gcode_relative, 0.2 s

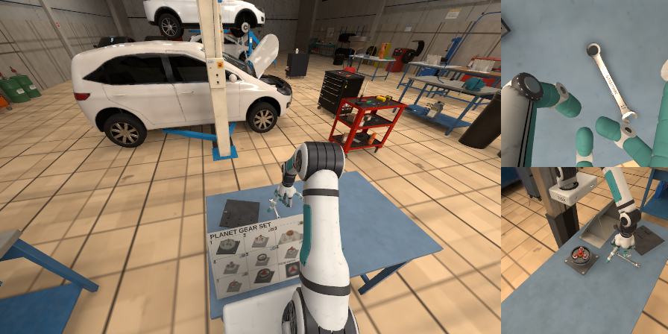R 605 -172 100, -1 0 -100, 100 10 -1, 23, tips 0 -19 132, 113 -37 129, 11 16 133, -11 16 133, -113 -37 129. Base. Camera 27 166 883, 76 -18 -63, -23 -97 0

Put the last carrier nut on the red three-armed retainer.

G91 G1 X27.9 Y45.9 Z-1.7 A0.3 B-0.2 C-0.9 S22.8
